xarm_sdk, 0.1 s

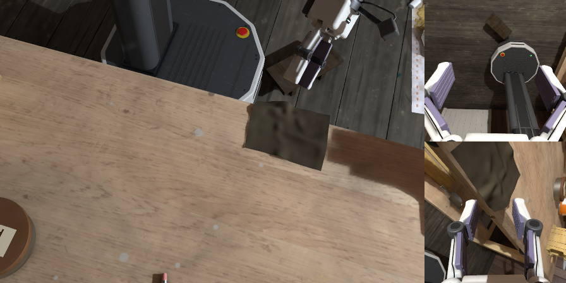R 400 -428 919, -22 -80 -56, -40 -45 80, 43. L 680 248 1250, 0 0 -100, 0 -100 0, 96. Camera 392 -875 1558, -13 41 -90, 95 30 0
right.set_servo_cartesian([400.3, -428.4, 918.6, 125.1, -12.7, -24.2])
right.set_gripper_position(380)
left.set_servo_cartesian([680.4, 248.3, 1249.5, -179.8, 0.1, 0.0])
left.set_gripper_position(850)

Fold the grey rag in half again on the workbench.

right.set_servo_cartesian([401.3, -423.4, 909.9, 118.0, -9.7, -15.8])
left.set_servo_cartesian([680.4, 248.3, 1249.5, -179.9, 0.0, 0.0])
